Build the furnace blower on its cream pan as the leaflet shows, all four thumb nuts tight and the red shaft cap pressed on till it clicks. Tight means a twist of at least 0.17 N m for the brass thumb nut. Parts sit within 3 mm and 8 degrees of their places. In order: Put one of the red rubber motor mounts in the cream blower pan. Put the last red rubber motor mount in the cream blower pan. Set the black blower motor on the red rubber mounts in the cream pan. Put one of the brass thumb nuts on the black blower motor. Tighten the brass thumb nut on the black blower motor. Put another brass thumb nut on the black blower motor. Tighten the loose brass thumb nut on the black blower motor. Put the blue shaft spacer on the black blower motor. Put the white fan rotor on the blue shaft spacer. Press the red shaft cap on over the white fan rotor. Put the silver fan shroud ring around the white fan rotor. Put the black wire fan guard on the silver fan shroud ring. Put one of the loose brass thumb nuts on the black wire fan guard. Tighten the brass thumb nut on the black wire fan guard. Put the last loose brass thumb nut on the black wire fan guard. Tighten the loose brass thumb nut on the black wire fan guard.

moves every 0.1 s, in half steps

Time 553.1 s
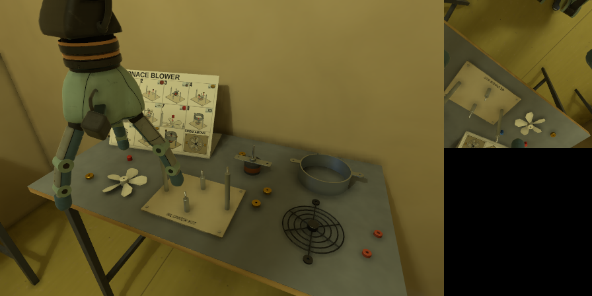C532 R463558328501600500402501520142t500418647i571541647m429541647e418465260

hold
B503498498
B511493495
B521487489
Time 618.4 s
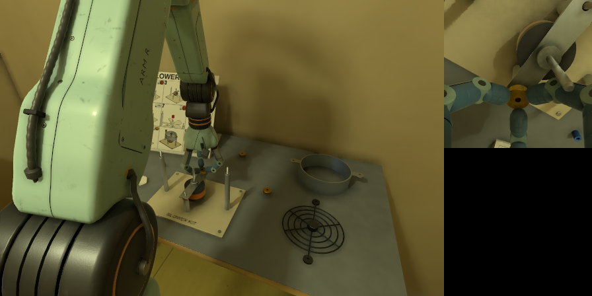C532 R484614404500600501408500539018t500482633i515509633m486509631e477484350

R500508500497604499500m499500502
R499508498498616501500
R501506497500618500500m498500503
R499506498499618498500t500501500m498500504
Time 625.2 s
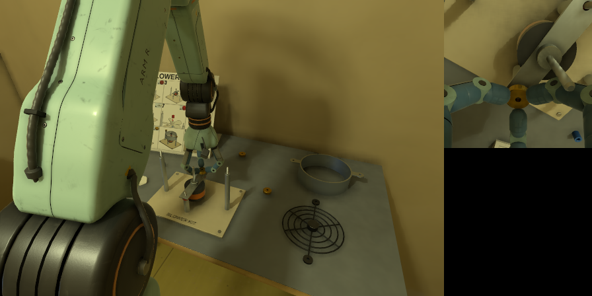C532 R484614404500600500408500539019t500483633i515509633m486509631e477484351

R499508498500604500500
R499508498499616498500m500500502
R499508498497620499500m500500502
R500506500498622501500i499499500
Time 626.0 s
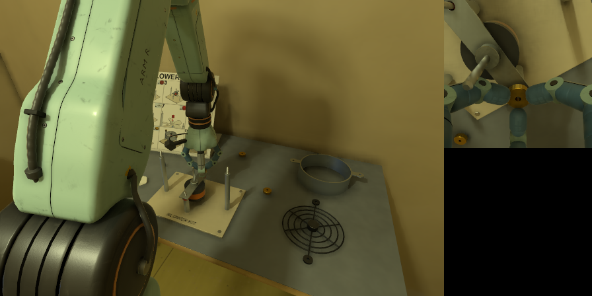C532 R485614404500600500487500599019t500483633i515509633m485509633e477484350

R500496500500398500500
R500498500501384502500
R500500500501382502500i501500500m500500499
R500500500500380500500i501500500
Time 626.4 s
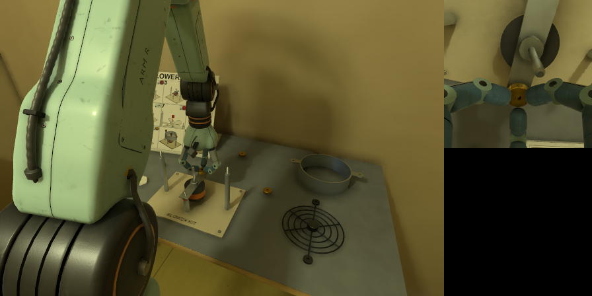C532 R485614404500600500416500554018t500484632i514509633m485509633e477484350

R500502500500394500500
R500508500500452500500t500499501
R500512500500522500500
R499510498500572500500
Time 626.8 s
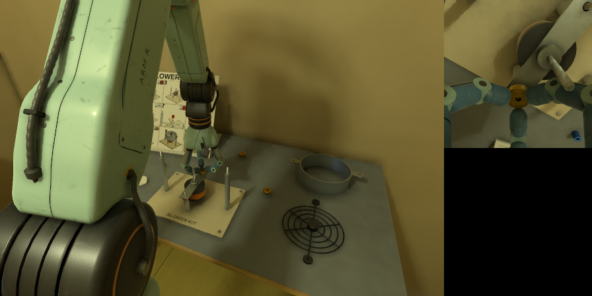C532 R484614404500600500408500538018t500483632i515508632m486509632e477484351

R499510498499606498500
R499510498497618499500m500499501
R499510498498620501500
R500510500500620500500i500501502m500499502
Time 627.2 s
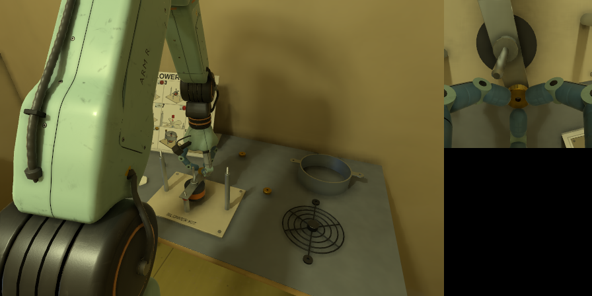C532 R485614404500600500469500595018t500483632i515508632m485509632e477484351

R500508500500610500500t500499502
R499502498500550500500i499501502
R499498498498482501500t500499502m499499502
R499498498498428501500
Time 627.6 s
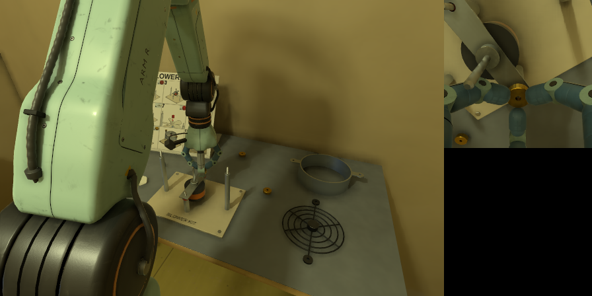C532 R484614404500600500487500599018t500483633i514509633m485508633e477484350

R500500500500396500500
R500500500502384499500t500500499
R500500500501382502500t500501499i501500500m501501499
R500500500501380502500
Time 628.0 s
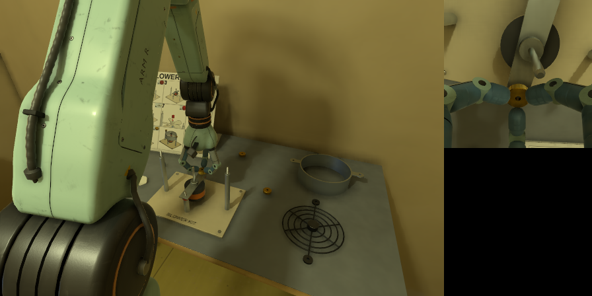C532 R484614404500600500416500554019t500483633i514509633m484508634e477484350

R500500500500390500500
R500500500500430500500i500500499
hold
R500500500
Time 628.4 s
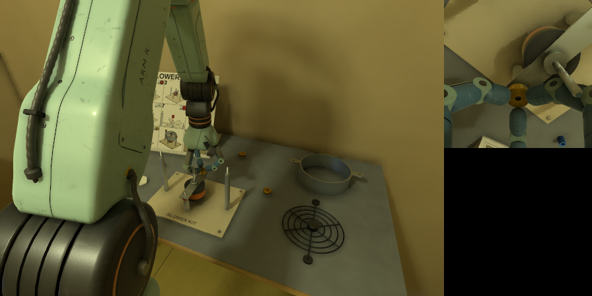C532 R484614404500600500401500515018t500483633i515509632m485509633e477484350

R500500500500500500500
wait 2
R500506500500522500500
R500512500500548500500
R499512498499578498500
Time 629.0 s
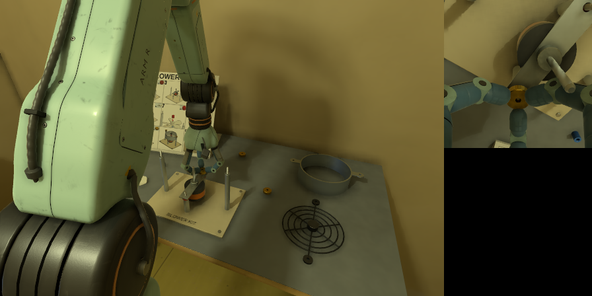C532 R485615404500600500408500539018t500483633i514508631m485509633e477484351

R500508500499606498500
R500508500500616500500i501501503
R500506500500618500500
R500506500497620499500i501501504m501499500
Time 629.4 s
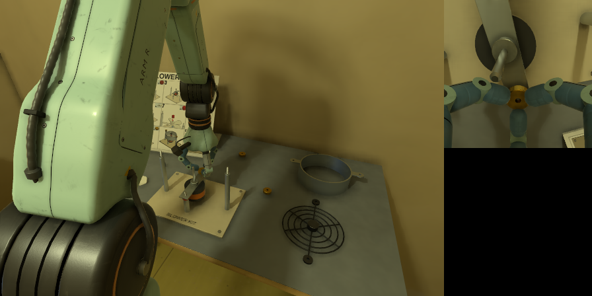C532 R484615404500600500469500595018t500483633i514508631m485509633e477484351

R500506500497606499500
R500500500500550500500i501502504
R500494500500480500500
R502496499500428500500i502502504m501499499
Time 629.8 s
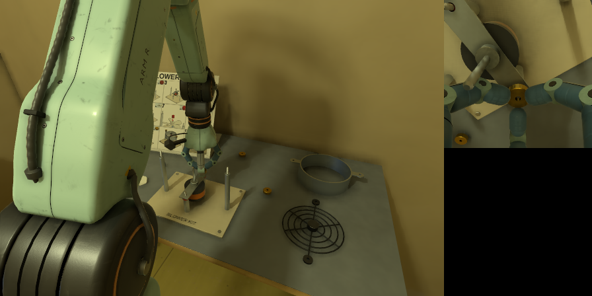C532 R484614404500600500487500599018t500483633i515509634m485508633e477484350

R500498500501396502500
R500500500501384502500i500500499
R500500500500382500500i499499498
R500500500500380500500
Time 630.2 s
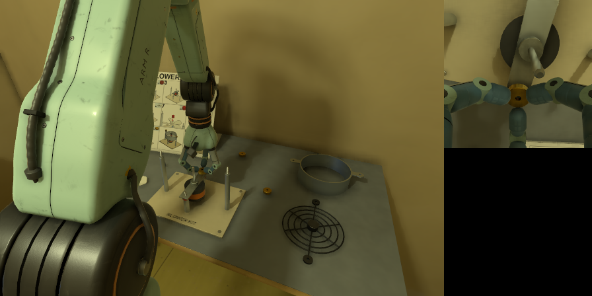C532 R484614404500600500415500553018t500483633i515509634m486508632e477484350

R500502500500392500500
R500508500500456500500i500500499
R500512500500520500500
R500512500500574500500m499501500
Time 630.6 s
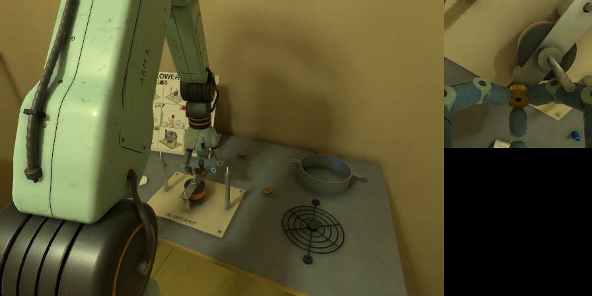C532 R485614404500600500407500537018t500483632i515509632m486508632e477484351

R500510500500606500500m499500501
R500510500499620498500
R498510501497622499500
R498510501498620501500i499499501m498500502
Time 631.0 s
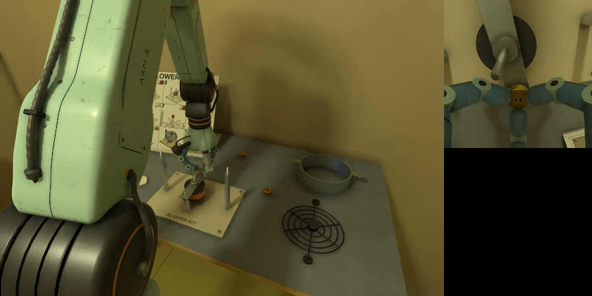C532 R484614404500600500470500595018t500483632i515509632m486508631e477484351

R500508500500608500500t500500502
R500502500500550500500i499500502m498501503
R500496500500480500500
R500498500500428500500
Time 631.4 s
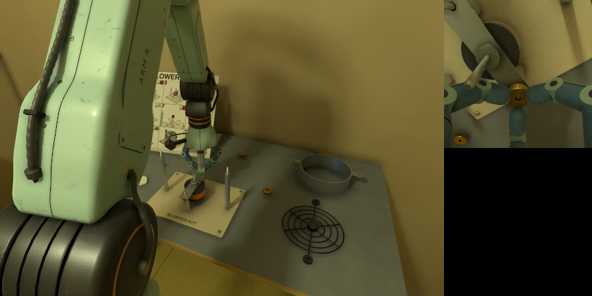C532 R484614404500600500486500599018t500483633i515509633m485509634e477484350

R500500500500398500500
R500500500501386502500t500500499i500500499m500500499
R500498500501382502500i500499499m501500499
R500500500500382500500
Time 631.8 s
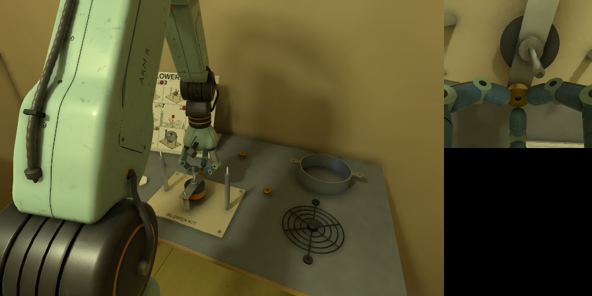C532 R484614404500600500416500554018t500483633i514508633m485509633e477484350

R500502500500392500500
R500508500500454500500
R500512500500520500500
R500510500500574500500
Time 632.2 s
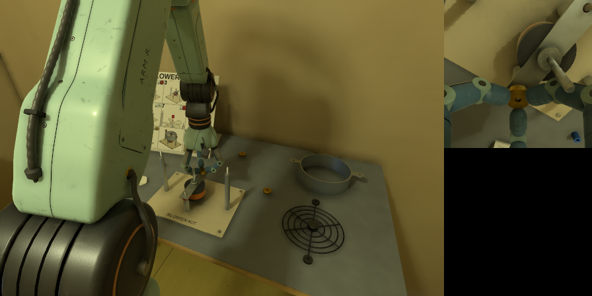C532 R484614404500600500408500538018t500483632i515508632m485509633e477484351

R500510500500606500500i500500501
R500508500499618498500m500499499
R500508500499622498500
R500508500500620500500t500500502
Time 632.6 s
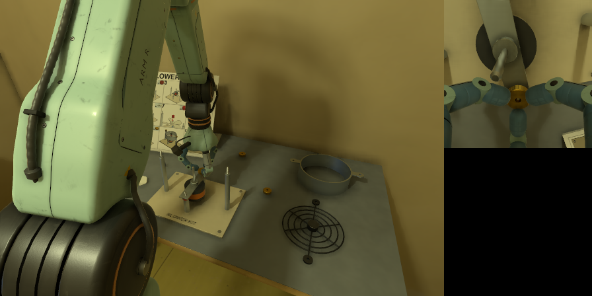C532 R484614404501600500469500595019t500483632i515508631m485509633e477484351

R500508500500608500500i500500502
R500502500500552500500
R500494500500482500500i500501503
R502496499500428500500m501499500
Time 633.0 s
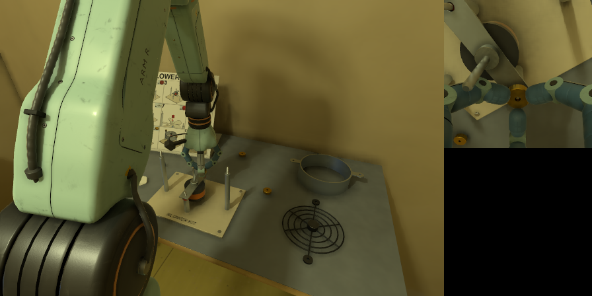C532 R484614404500600500487500599019t500483634i515509633m485508632e477484350

R500498500500396500500t500500499i499500500m501500500
R500500500500384500500
R500500500500382500500i500500499
R500500500500384500500i500500499
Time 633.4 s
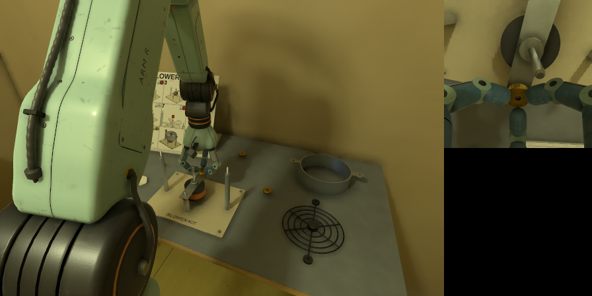C532 R484614404501600500416500554018t500483633i515509633m485508632e477484350

R500500500500392500500
R500500500500430500500
hold
R500500500500496500500
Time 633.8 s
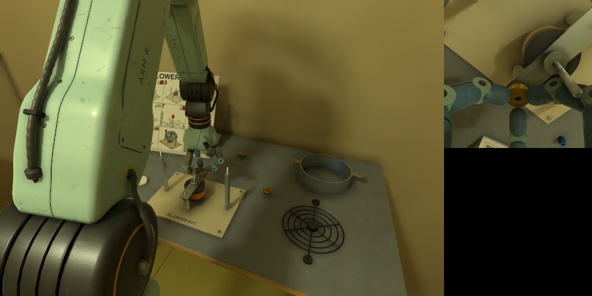C532 R484614404501600500401501515018t500483633i515509633m485508632e476484350

hold
hold
R500506500500522500500
R499512498500548500500
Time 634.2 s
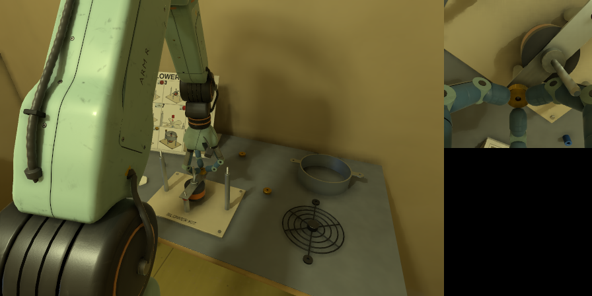C532 R484614404501600501403500526018t500483632i515508632m486509632e477484350

R499512498500580500500
R499510498498604501500m499500501
R499510498498618501500
R499510498498620501500i500500502
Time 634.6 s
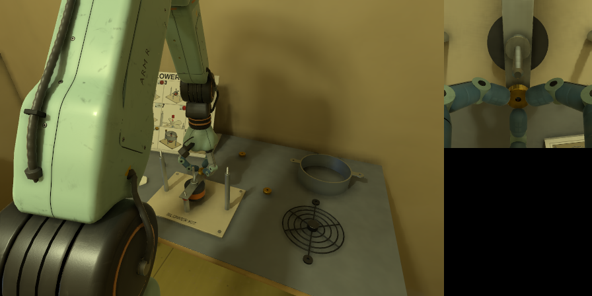C532 R485614404500600500449500586018t500483632i514509631m486509631e477484351

R499510498497620499500m499500502
R500508500497608499500
R500502500500548500500t500501501i501500502
R499498498500480500500t500501501m499500502
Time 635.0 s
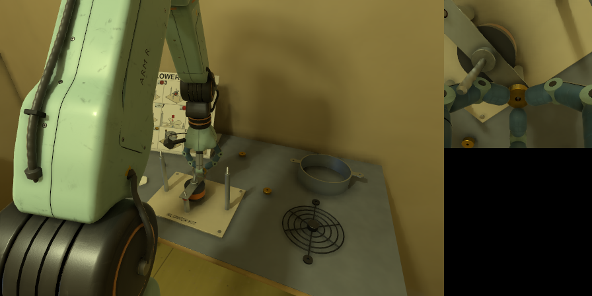C532 R484614404500600500500500600018t500483633i514508632m486508632e477484351

R500498500500428500500t500501501i501501502m499500502
R500498500501396502500
R500500500501384502500t500500499i501500500
R500500500500380500500t500500499i500500499m501500499
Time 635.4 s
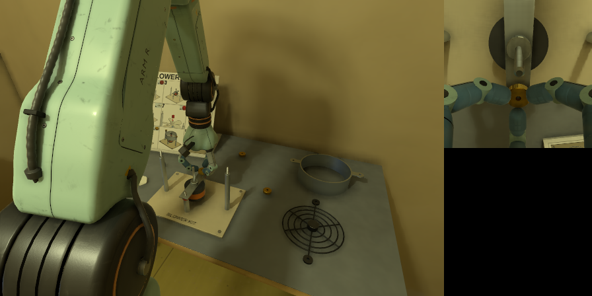C532 R484614404500600500430500571019t500483633i515509634m484509634e477484350

R500500500500380500500
R500500500501392502500
R500506500500452500500
R500512500500522500500
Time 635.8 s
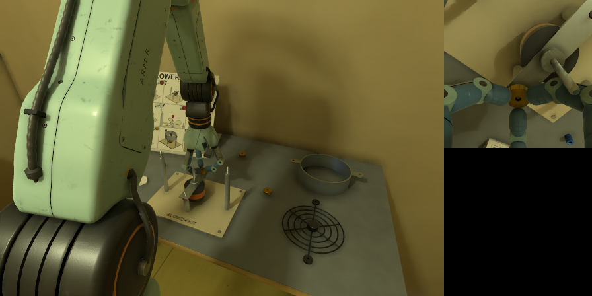C532 R484614404500600500404500526018t500484632i515509633m486509632e477484351

R499512498500574500500
R499510498499604498500i499500500
R497506499499616498500t500498503
R499506498500622500500i499499500
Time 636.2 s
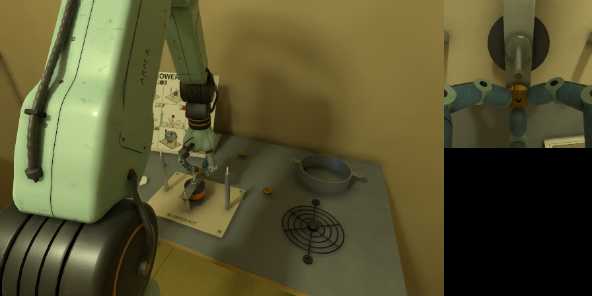C532 R485615404501600500448500586018t500484631i515509633m485509633e477484351

R499508498498622501500
R500506500498610501500t500497504
R500500500500552500500i499499500
R498494501500482500500t500497504
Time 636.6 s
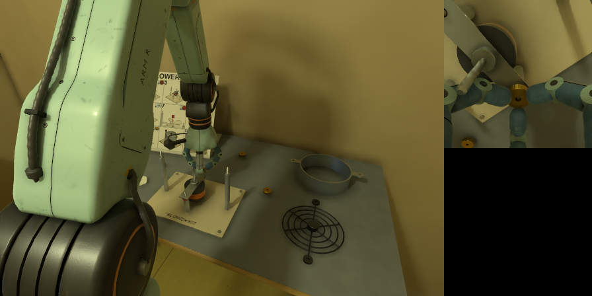C532 R484614404500600500499500600018t500484632i515508633m485509633e477484351

R499496498500428500500t500497504
R500498500501398502500
R500500500501384502500t500501499
R500500500500382500500t500502498
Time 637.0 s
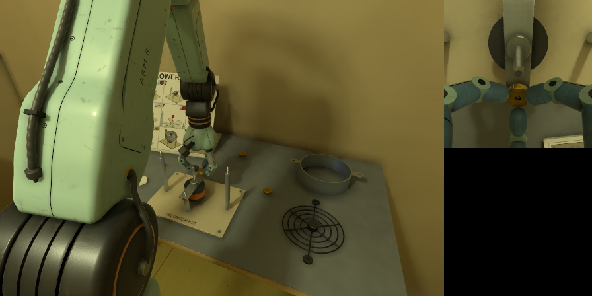C532 R484614404500600500430500572019t500482635i514508633m485509633e477484350

R500500500502380499500
R500500500501392502500t500501499
R500508500500452500500t500500499
R500514500500522500500
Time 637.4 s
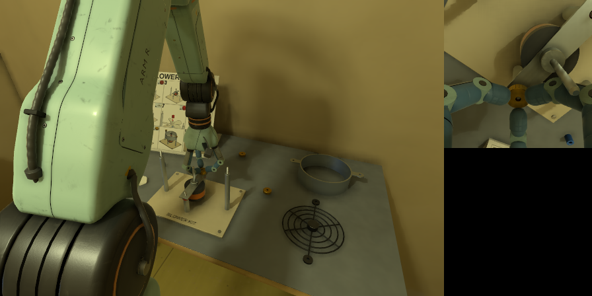C532 R484614404500600500404500526017t500483632i514508632m486509632e477484350

R500512500500574500500i500501500
R499510498498606501500
R499510498497616499500
R499510498497620499500i501502502m499499502
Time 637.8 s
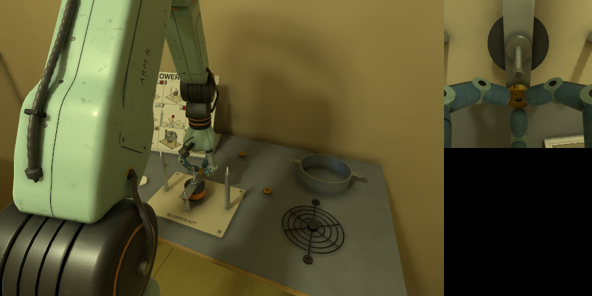C532 R485614404500600500448500585018t500483632i514508631m486509631e477484351

R500510500500622500500
R500508500500612500500
R500502500498550501500t500501501m498499502
R500498500498480501500m498499502
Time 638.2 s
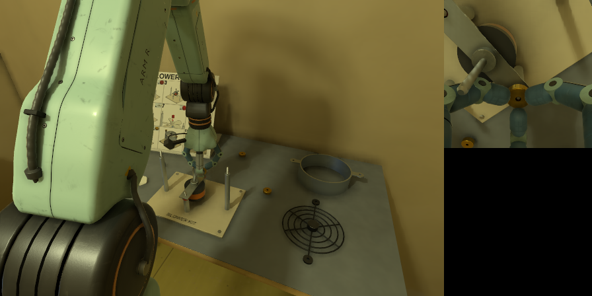C532 R484614404500600500499500600018t500483633i514508632m486508632e477484351

R500498500500428500500t500501501i501502502m498499502
R500498500500398500500
R500498500500384500500m500501500
R498500501501382502500t500499499i500499499m501501499
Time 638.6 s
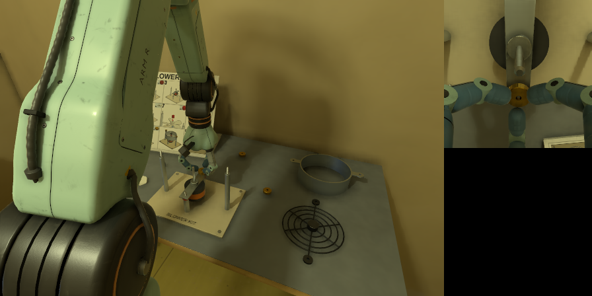C532 R484614404500600500430500571019t500484633i515510634m484508634e477484350

R500500500501382502500
R500500500500392500500
R500500500500432500500
R500500500500476500500
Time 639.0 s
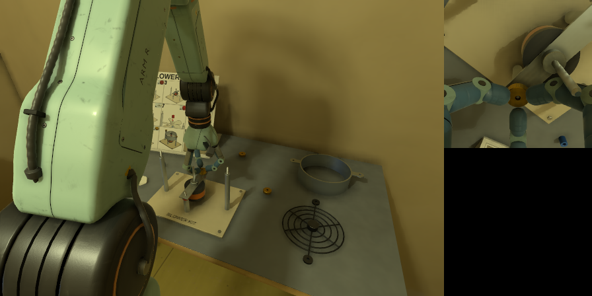C532 R484614404500600500401500515018t500483632i515509633m485509633e477484350

hold
hold
R499508498500522500500
R499514498500548500500
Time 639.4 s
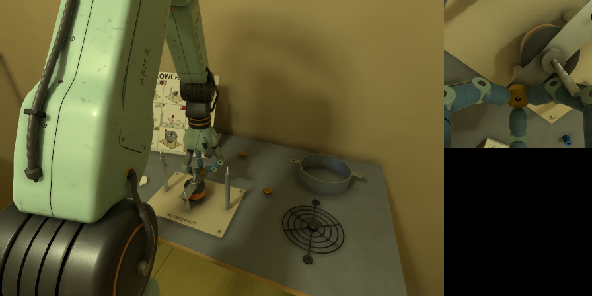C532 R484614404500600500403500526019t500483632i515509633m486509632e477484351

R500512500500580500500
R499510498500604500500m499499501
R499506498499616498500t500501501i499500500
R499506498497618499500
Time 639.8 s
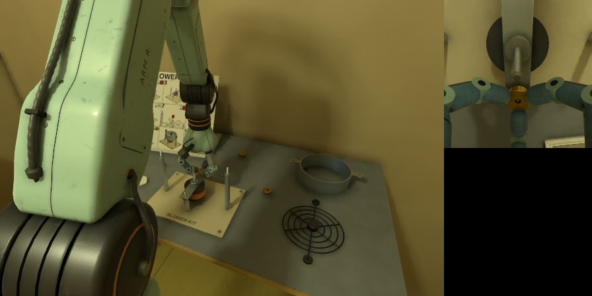C532 R484615404501600500450500586019t500482632i515509632m485510632e477485351

R500506500498620501500m500498501
R500504500500606500500
R500498500500550500500t500501501
R500494500500480500500
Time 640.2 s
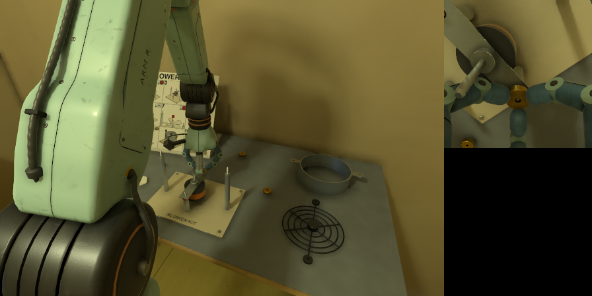C532 R484615404500600500500500600019t500483633i515509632m485509633e477485351

R500494500500428500500m500498500
R500496500501396502500
R500498500501382502500m501500499
R500500500500380500500
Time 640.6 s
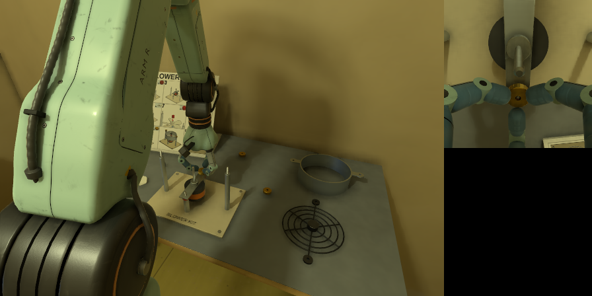C532 R484614404500600500430500572018t500483633i515509633m485508633e477484350

R500500500500382500500
R500502500500392500500t500500499m500501500
R500508500500452500500
R499512498500520500500
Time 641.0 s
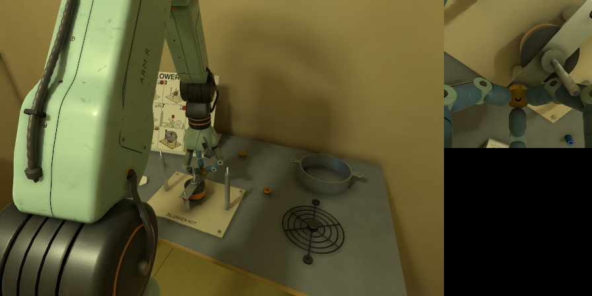C532 R484614404500600500403500526017t500484632i515508632m486508632e477484351

R499512498500574500500
R499510498500606500500t500499501
R500510500498618501500i500501502
R500510500497622499500t500498502m499500502
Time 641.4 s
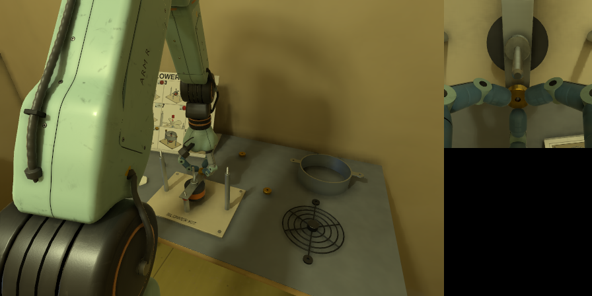C532 R484615404500600500448500586017t500484631i515508631m486508631e477484351

R499510498497620499500
R499508498500610500500
R499502498500552500500t500498503i501502503m499501503
R499498498498484501500
